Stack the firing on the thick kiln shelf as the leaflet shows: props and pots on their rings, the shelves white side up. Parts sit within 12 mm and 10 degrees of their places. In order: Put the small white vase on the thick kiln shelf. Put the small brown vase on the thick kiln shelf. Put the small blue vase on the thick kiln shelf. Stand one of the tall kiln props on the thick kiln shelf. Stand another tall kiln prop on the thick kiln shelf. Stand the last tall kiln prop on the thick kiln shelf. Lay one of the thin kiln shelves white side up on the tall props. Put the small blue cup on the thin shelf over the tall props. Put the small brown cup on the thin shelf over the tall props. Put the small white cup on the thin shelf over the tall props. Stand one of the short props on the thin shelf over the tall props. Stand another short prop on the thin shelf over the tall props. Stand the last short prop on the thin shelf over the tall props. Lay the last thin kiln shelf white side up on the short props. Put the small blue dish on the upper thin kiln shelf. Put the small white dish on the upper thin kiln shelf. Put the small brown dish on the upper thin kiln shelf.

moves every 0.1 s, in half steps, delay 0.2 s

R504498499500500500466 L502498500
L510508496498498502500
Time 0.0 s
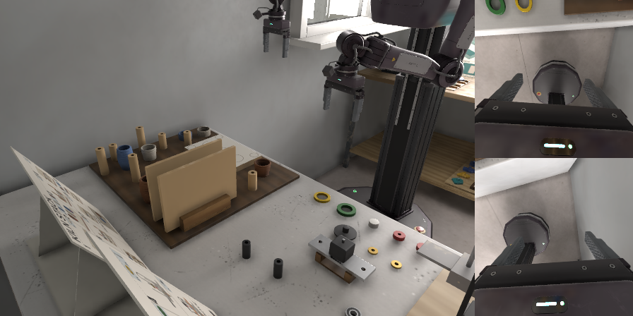C529 R539574602500600500446500584110e566473663 L581600504500600500446500584110e666570523

L519526495496496503500
L537544492495494505500
L551558492493490509500
L564566496494490511500
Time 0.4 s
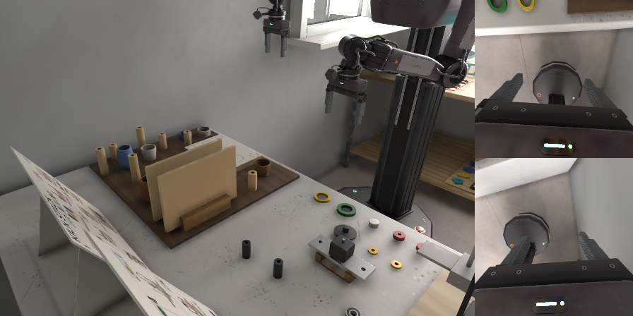C529 R539574602500600500446500584082e566473663 L584604503499600498445501583110e669571523

L573570503494494513500
L577566512494496513500
L578558522496496513500
L580550530500498514500
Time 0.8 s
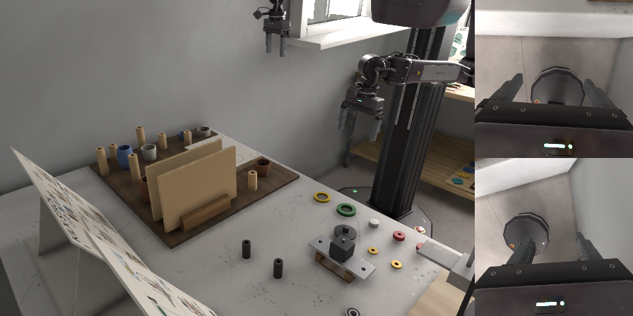C529 R539574601500600500446500584076e566473663 L598619503491599493440500580110e690571520

L583542540504502514500
L582530548506504513500
L579518554508504513500
R502498500 L571510556512504510500e569448487
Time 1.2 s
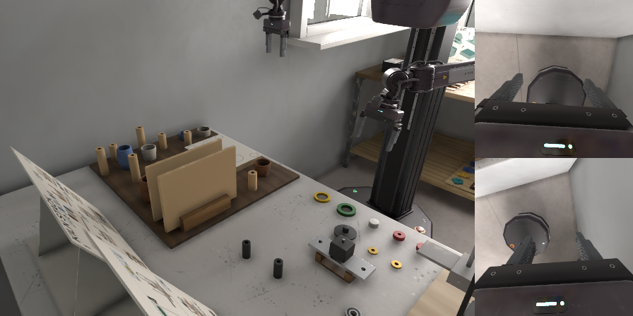C529 R539574601500600500446500584076e566473663 L616629511481598494440493579110e714563514

L560504549511504508500e556454493
L545500540509504507500
L531498528507502505500
L516498514
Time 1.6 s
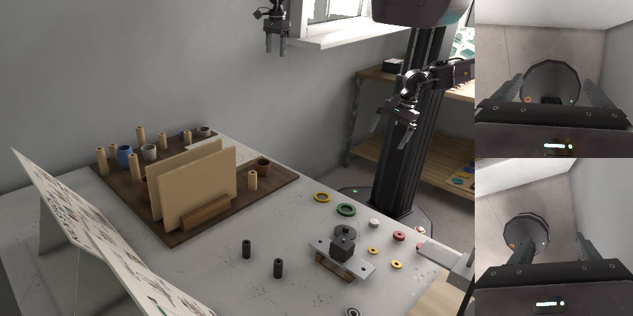C529 R539574602500600500446500584076e566473662 L631631522473596502443482580110e730552510

L507500505
hold
hold
hold
hold
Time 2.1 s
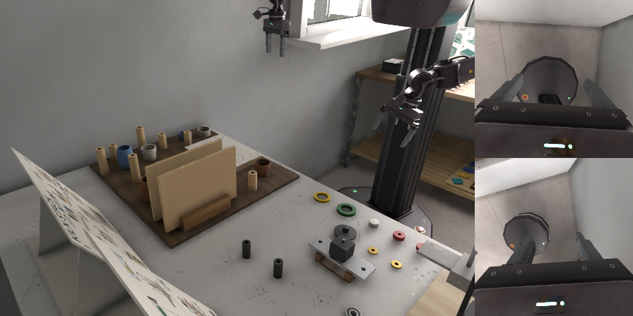C529 R539574601500600500446500584076e566473662 L634631525472596504444480580110e734548510

R504498501 L504500499
R506496499
L504500499
hold
hold
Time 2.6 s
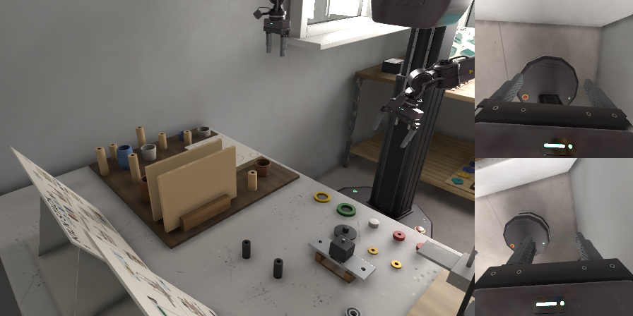C529 R539573601500600500447500584076e566473663 L634631525472596504444480580110e734548510

hold
B503500501
B510502503
B520504507
B530505510
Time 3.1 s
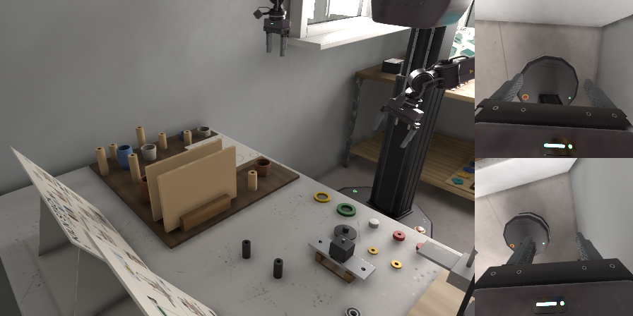C529 R539573601500600500446500584076e566473662 L634631524472596504444480580110e734548510

B538507513
B544508515
R500500498 B549509516
B552510517
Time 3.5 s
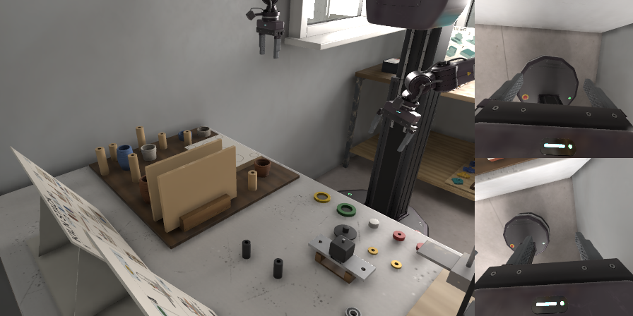C529 R530573589500600500444500583076e554473651 L626631515471596503441480578110e727548504

B553510518
B553510518
B550509517
B545508515
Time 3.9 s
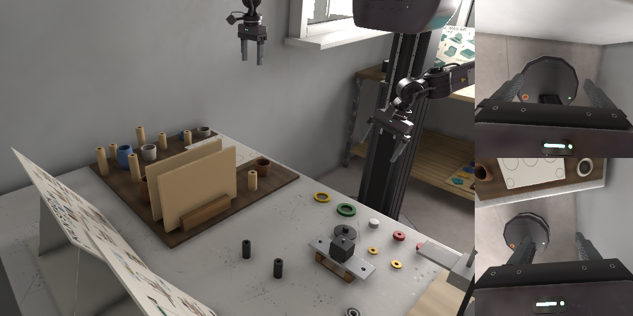C529 R512573566500600500440500580076e534473629 L612631497472596502437480575110e714548491

B538507513
B531506510
B522504507
B513502504
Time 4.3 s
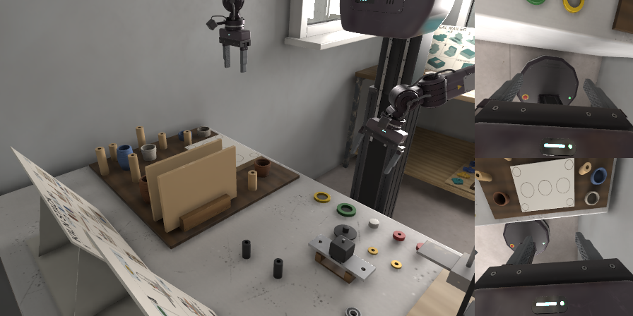C529 R497574544500600500436500577076e516473609 L601631480472596501434480572110e703548479

hold
hold
hold
hold
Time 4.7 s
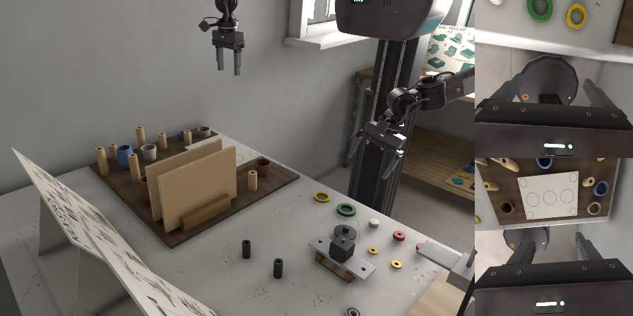C529 R493573537500600500435500576076e511474602 L598631475472596500433480571110e699547475

hold
hold
hold
hold
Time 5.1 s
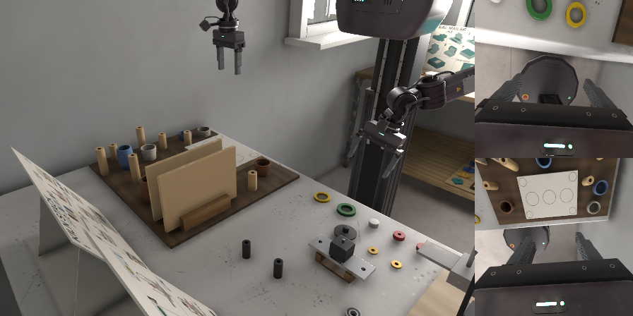C529 R493573538500600500435500576076e511473602 L598631475471596500433480571110e699548475

hold
hold
hold
R498498500
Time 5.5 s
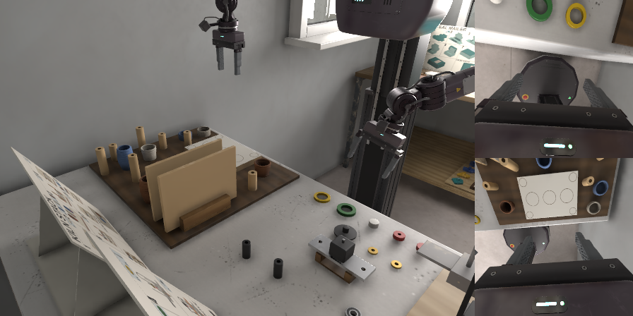C529 R493573538500600500435500576076e511473602 L598631475471596500433480571110e699548475

R490500502496502501500
R482502503492504501500e507510517
R473502506490504502500e509512521
R464504506486506502500e512518524
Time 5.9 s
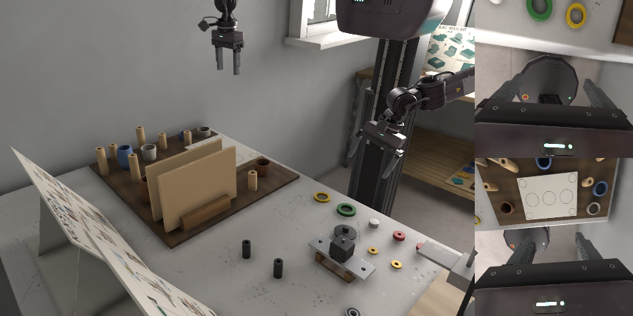C529 R492573538500600499435501576076e511474603 L598631475471596500433480571110e699548475

R459508506484508502500e515524532
R455510507482506503500e515532532
R451516508480506503500e515542534
R450524506478506503500e515550532
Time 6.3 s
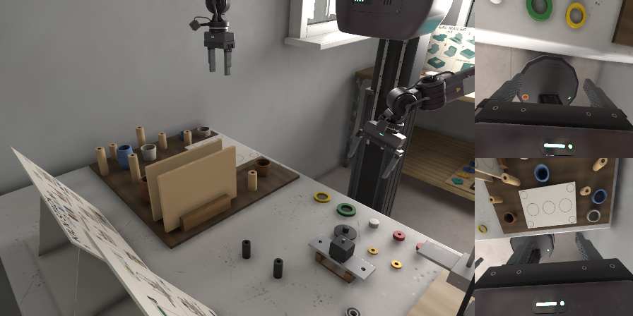C529 R484575539499599489439508579076e514478609 L598631475471596500433480571110e699548475

R452532501477504506500e514558526
R455540495477502506500e511566520
R459546486477498506500e510572515
R466554475477496508500e504574501 Le500500500
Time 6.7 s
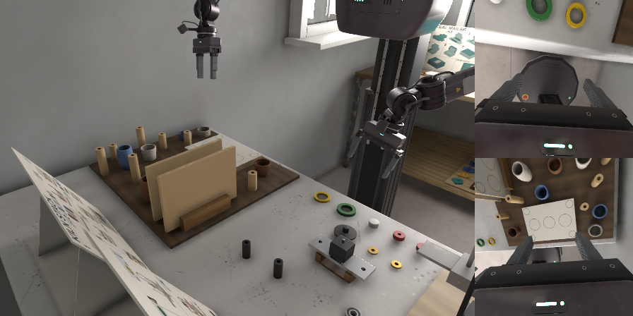C529 R473581540495596472441520579076e518489615 L598631475471596500433480571110e699548475

R470558462479494509500e498576490
R473558445481490511500e492576477
R482562434484486513500e489574467
R488558423484482515500e483564458
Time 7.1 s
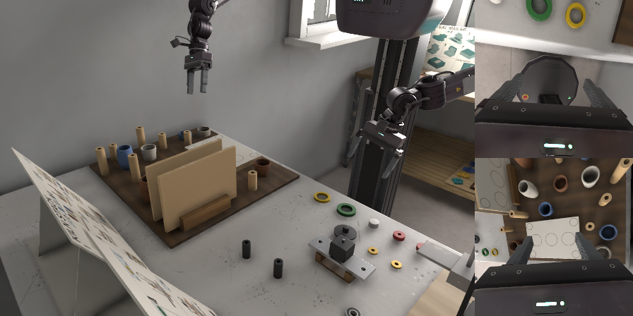C529 R464593535492589456438530572076e519506616 L598631475471596500433480571110e699548475

R493552414488480516500e480554450
R494544408491478518500e477548441
R495536406493476519500e476540437
R497526405495474521500e476530435
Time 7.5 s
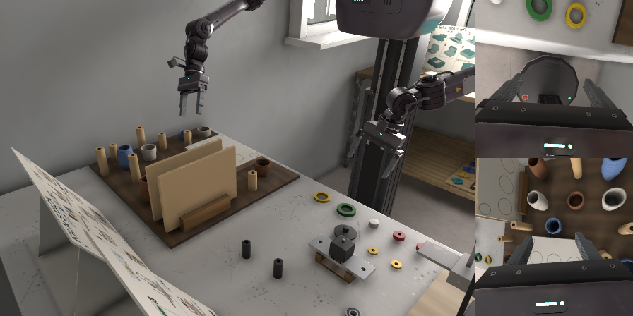C529 R460607518490583445426531559076e515521607 L598631475471596500433480571110e699548475

R498518409497474523500e478522435
R497510415497476523500e480514438
R496504424499478522500e481508442
R496498434499480520500e484502448
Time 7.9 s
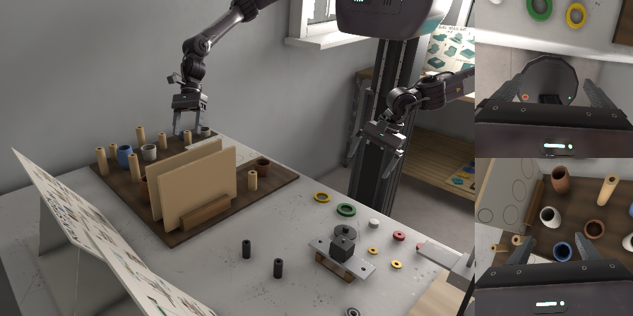C529 R458614497490579439411520542076e509528592 L598631475471596500433480571110e699548475

R496494446501484518500e487500455
R495494458500488516500e488498463
R497496470502490512500
R499494480501494508500
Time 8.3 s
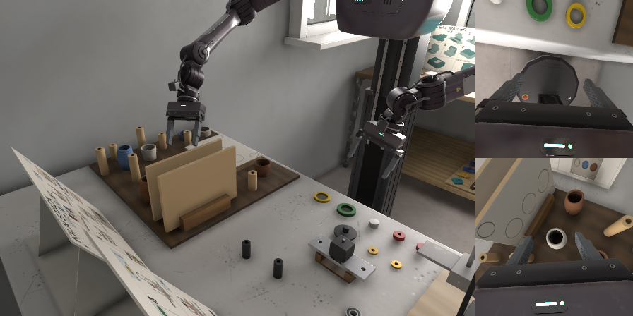C529 R456614482487577437404506527076e506529581 L598631475471596500433480571110e699548475

hold
hold
R502498502
hold
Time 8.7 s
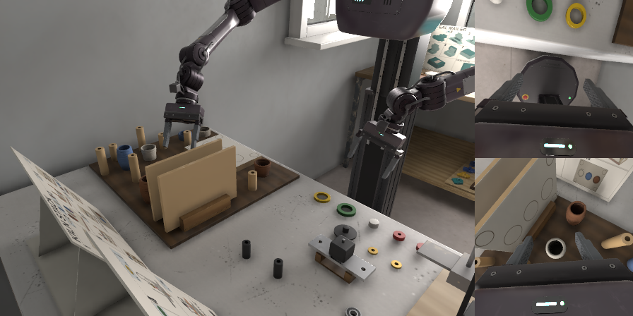C529 R455613477486577437402500522076e505529577 L598631475471596500433480571110e699548475

hold
R500498500
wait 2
R504502501
R502518502
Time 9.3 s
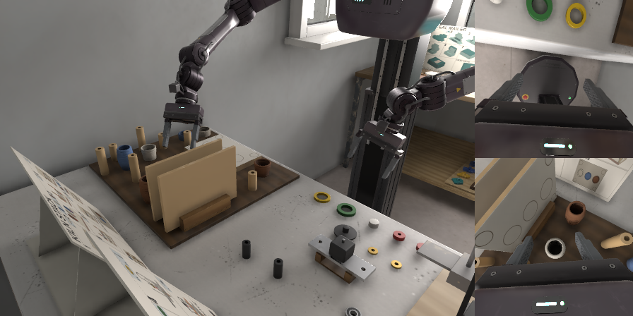C529 R455613477485577437403500522076e505529577 L598631475471596500433480571110e699548475

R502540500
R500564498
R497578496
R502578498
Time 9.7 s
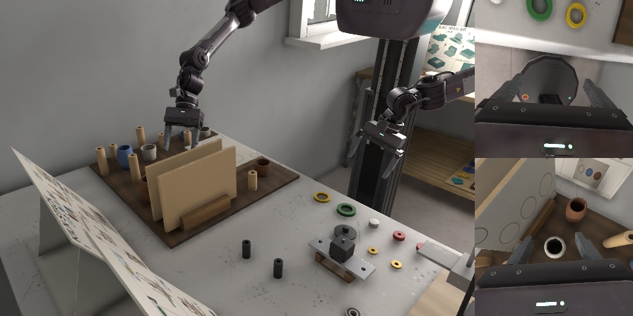C529 R455618477486577437402500522076e505531575 L598631475471596500433480571110e699548475

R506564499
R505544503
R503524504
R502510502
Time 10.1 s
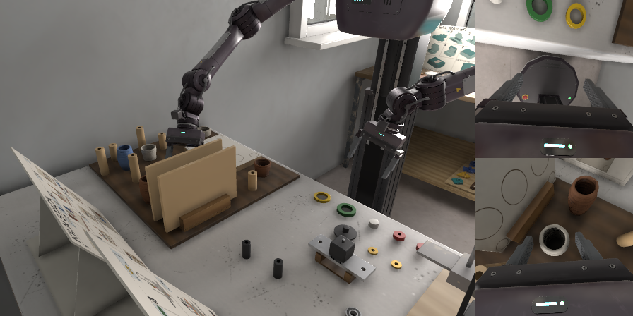C529 R455635476486577437402500522076e509538565 L598631475471596500433480571110e699548475

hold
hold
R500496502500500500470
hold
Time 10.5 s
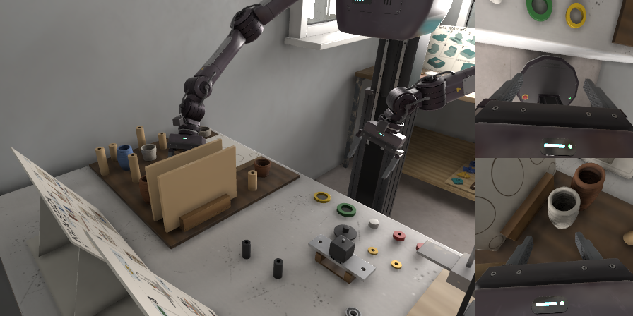C529 R455639476486577437403500522076e510540563 L598631475471596500433480571110e699548475

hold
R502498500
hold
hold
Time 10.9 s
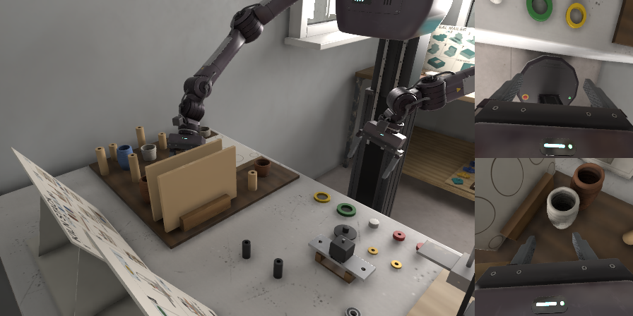C529 R455639477486577437402500522059e510540563 L598631475471596500433480571110e699548475

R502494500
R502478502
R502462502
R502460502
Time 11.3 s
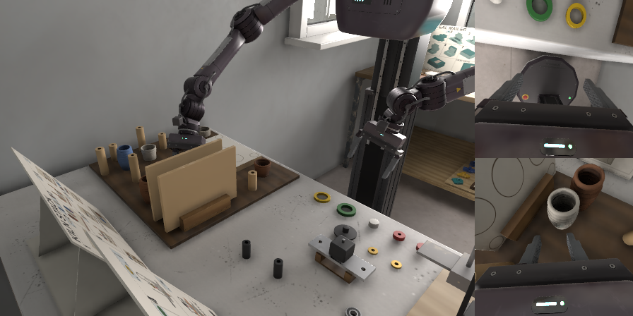C529 R455638476486577437402500522046e510540563 L598631475471596500433480571110e699548475

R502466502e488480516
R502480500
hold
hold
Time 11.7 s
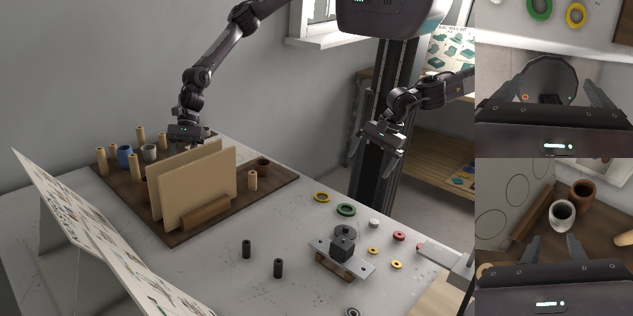C529 R455630477486577437403500522046e508536568 L598631475471596500433480571110e699548475

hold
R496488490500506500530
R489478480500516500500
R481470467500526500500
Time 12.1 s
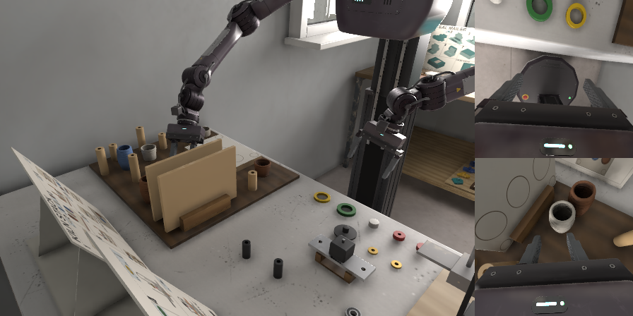C529 R455630476485577438403500523046e507536568 L598631475471596500433480571110e699548475

R473466460500534500500
R475468459500534502500
R482476464500528502500
R488482476500520500500
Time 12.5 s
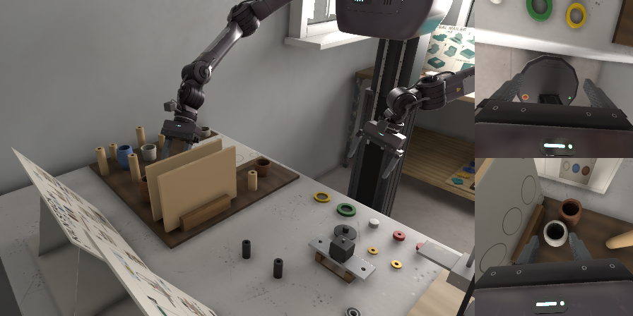C529 R450624469473577442410500543062e507536565 L598631475471596500433480571110e699548475

R492488487500514500500
R495494495
hold
hold
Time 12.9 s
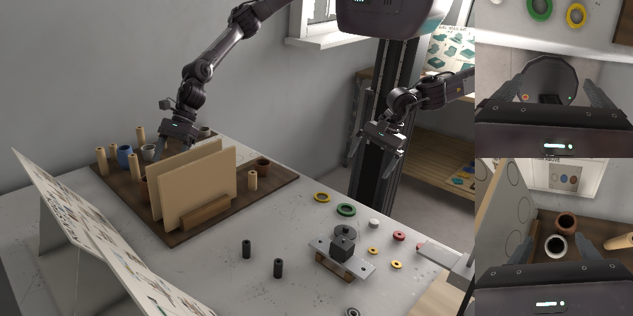C529 R447621464465577446417500555076e508537561 L598631475471596500433480571110e699548475

hold
R500512500
R500530500
R502546500
R502556502
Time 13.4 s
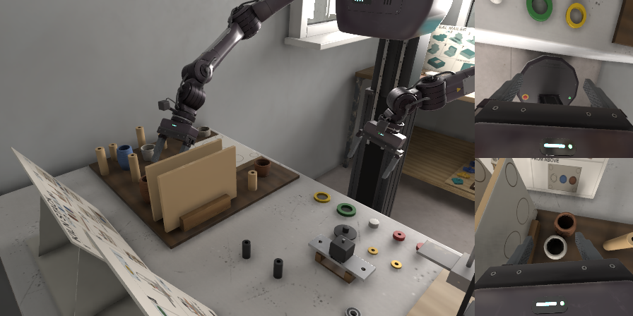C529 R446622464464577446417500555076e508537559 L598631475471596500433480571110e699548475

R502554500
R500544502
R500528502
R502516502
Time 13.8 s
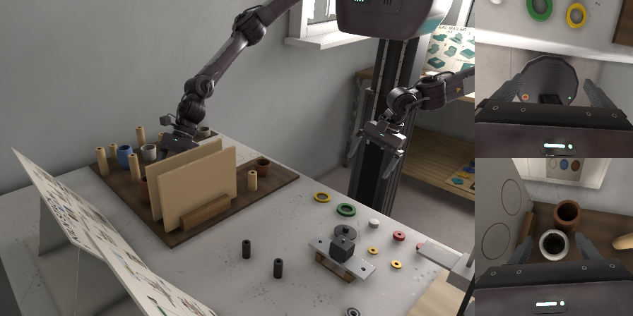C529 R446634463465577446416500555076e512541551 L598631475471596500433480571110e699548475

R502506500
hold
hold
R502498502500500500470
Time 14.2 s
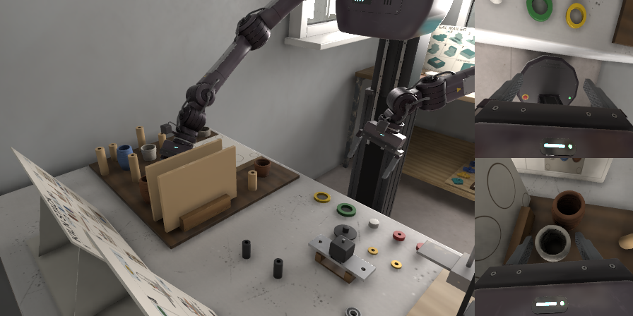C529 R446639463465577446416500555076e514543546 L598631475471596500433480571110e699548475

hold
hold
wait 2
R502496502
hold
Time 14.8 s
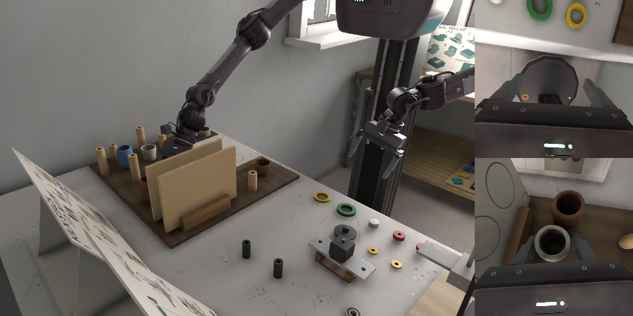C529 R446639463465577446417500555056e515543546 L598631475471596500433480571110e699548475

hold
R502494502500500500494
R502482502
R502466502
R502446502
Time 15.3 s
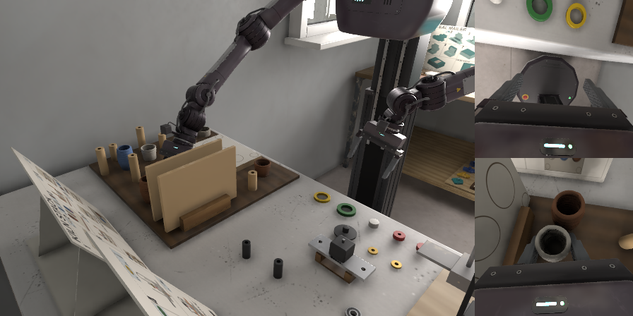C529 R446639463465577446416500555050e514543546 L598631475471596500433480571110e699548475

R504428501e471474549
R504422501498500500500e473470545
R504426499
R502444498
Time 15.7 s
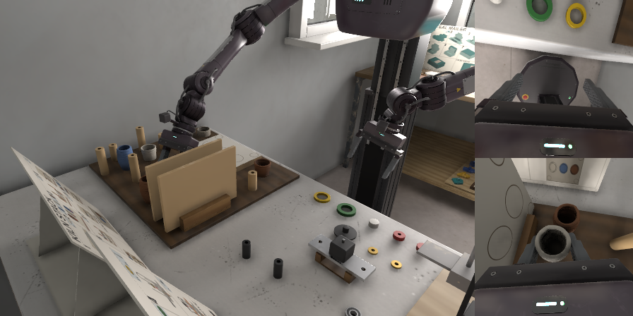C529 R446628463464577446417500555050e510539556 L598631475471596500433480571110e699548475

R500464500
R502482502
hold
hold
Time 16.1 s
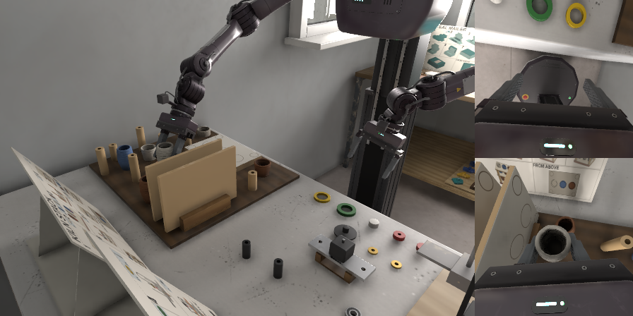C529 R446616463464576446417500555050e507535562 L598631475471596500433480571110e699548475

hold
R513498518500494500500
R526498538500486500500
R540500559500478500500
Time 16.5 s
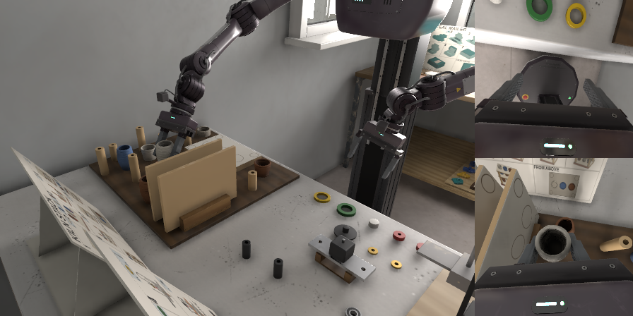C529 R446615464465576446416500555050e506535563 L598631475471596500433480571110e699548475

R552500573500470500500
R560500586500466500500
R563500589500466500500e505464584
R560502588500466500500
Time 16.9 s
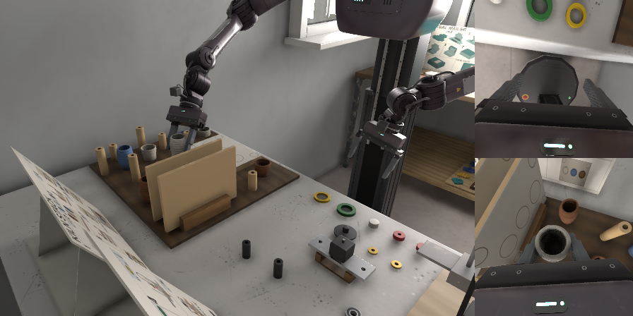C529 R456615478475577441408500538050e507532577 L598631475471596500433480571110e699548475

R558504586500464500500
R560508588500464500500
R561510590498466500500
R559516590498466500500
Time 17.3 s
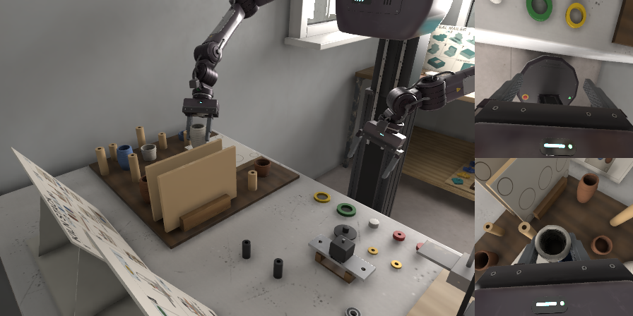C529 R469616497492577436401499512050e509524595 L598631475471596500433480571110e699548475

R554526585500468500500
R547536568500474498500
R536544551500480500500
R523546533500486500500
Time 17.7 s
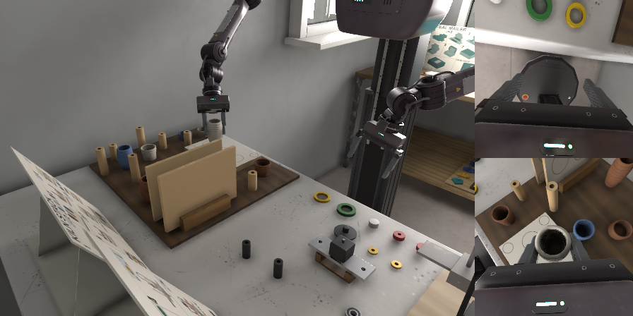C529 R482622516508576436401500488050e513518605 L598631475471596500433480571110e699548475

R515544518502492500500
R507532507
R503518504
R502508502
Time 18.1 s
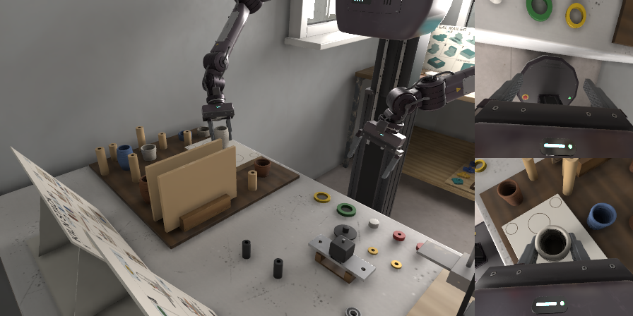C529 R486632523514576437402500478050e513521604 L598631475471596500433480571110e699548475

R502502502500500500514
hold
hold
hold
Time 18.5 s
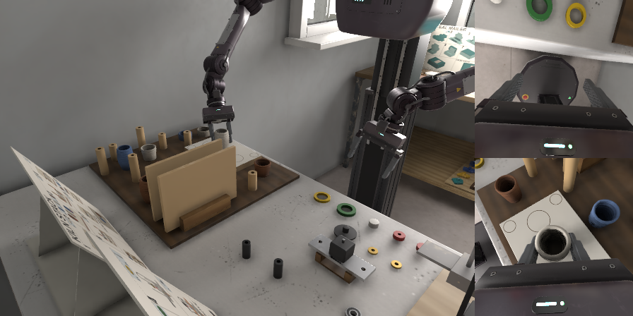C529 R486633523514576437402500478050e513523603 L598631475471596500433480571110e699548475

hold
hold
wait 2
R504476499500500500512
R502452502
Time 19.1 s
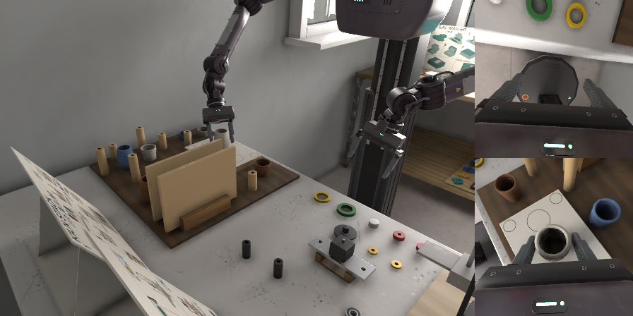C529 R486634523514576437402500478064e513523603 L598631475471596500433480571110e699548475

R498428502500502502500
R494412501500504502500
R478420503502512500500
R458440505502520500500
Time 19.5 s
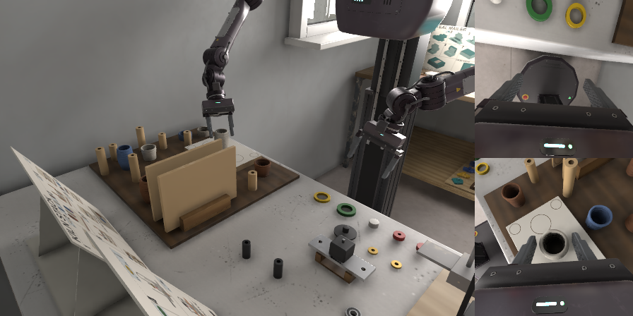C529 R486624523513577437402500479064e514517608 L598631475471596500433480571110e699548475

R430468505504534499500
R406490505506548499500
R394500507508554499500
R389500513508556501500e487512480
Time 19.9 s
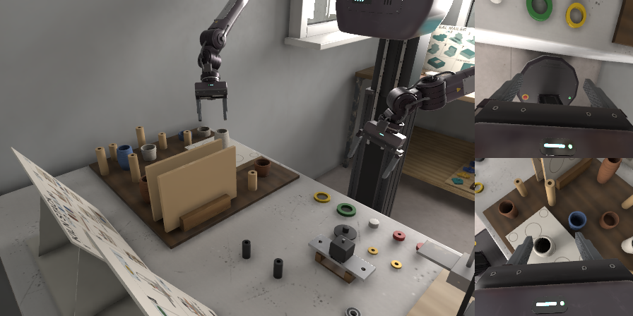C529 R476611524503578438400500496076e515509612 L598631475471596500433480571110e699548475

R389502513508558499500
R389504513508558497500
R393510517508556497500
R396512518508556497500
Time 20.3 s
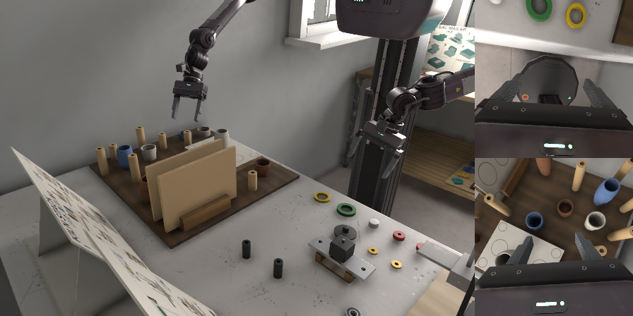C529 R450612527478582446408500538076e512513607 L598631475471596500433480571110e699548475

R407512517508550497500
R423506510506542497500
R448504506504530497500
R470502505504518499500
